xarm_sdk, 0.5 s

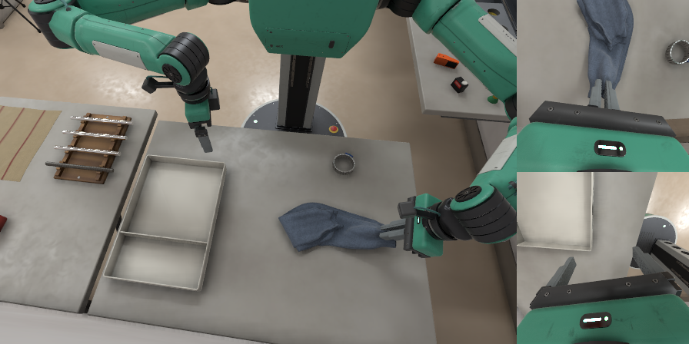R 462 -221 942, 0 0 -100, -96 -27 0, 110. L 647 225 879, -7 -39 -92, -99 16 0, 7. Base. Camera 864 -13 1514, -46 -10 -88, -15 99 -3
right.set_servo_cartesian([461.6, -220.8, 942.2, -179.9, 0.2, -74.1])
right.set_gripper_position(850)
left.set_servo_cartesian([647.2, 225.3, 878.9, 179.8, -23.1, -99.1])
left.set_gripper_position(53)
base.move(0.0, 0.0, 0.0)

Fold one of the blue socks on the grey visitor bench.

right.set_servo_cartesian([461.6, -220.7, 942.2, -179.8, 0.2, -74.1])
left.set_servo_cartesian([640.5, 199.9, 899.3, 179.6, -5.7, -95.9])
base.move(-0.1, 0.0, 0.0)
